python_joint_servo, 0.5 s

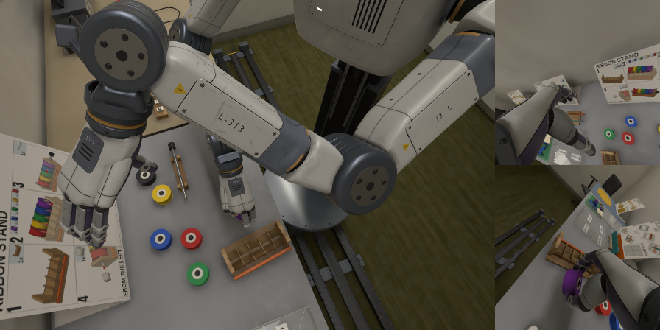R joints 28 30 -64 104 33 -54 4, 438 -12 79, 4 -3 -100, 53 85 -1, 50, tips 15 13 124, 24 78 125, 6 78 126, -10 42 56, -22 42 51. L joints 67 -8 -42 80 15 -108 45, 622 -65 437, 0 0 -100, -100 0 0, 96, tips 15 12 123, 21 -106 124, 4 -106 125, -13 -107 122, -28 -104 102. Torso joints 801. Base. Camera 614 187 814, -34 -33 -88, -65 76 -4
right.servo_j([0.492, 0.515, -1.110, 1.817, 0.571, -0.949, 0.073])
right.gripper.move(0.050)
right.move_thumb(0.015, 0.013, 0.124)
right.move_index(0.024, 0.078, 0.125)
right.move_middle(0.006, 0.078, 0.126)
right.move_ring(-0.010, 0.042, 0.056)
right.move_little(-0.022, 0.042, 0.051)
left.servo_j([1.174, -0.138, -0.727, 1.397, 0.261, -1.877, 0.782])
left.gripper.move(0.096)
left.move_thumb(0.015, 0.012, 0.123)
left.move_index(0.021, -0.106, 0.124)
left.move_middle(0.004, -0.106, 0.125)
left.move_ring(-0.013, -0.107, 0.122)
left.move_little(-0.028, -0.104, 0.102)
torso.move(0.801)
base.move(0.000, 0.000, 0.000)

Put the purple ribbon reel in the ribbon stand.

right.servo_j([0.614, 0.405, -1.082, 1.566, 1.153, -0.968, -0.170])
right.gripper.move(0.035)
right.move_thumb(0.016, 0.028, 0.123)
right.move_index(0.023, 0.070, 0.124)
right.move_middle(0.006, 0.070, 0.123)
right.move_ring(-0.010, 0.042, 0.057)
right.move_little(-0.021, 0.042, 0.052)
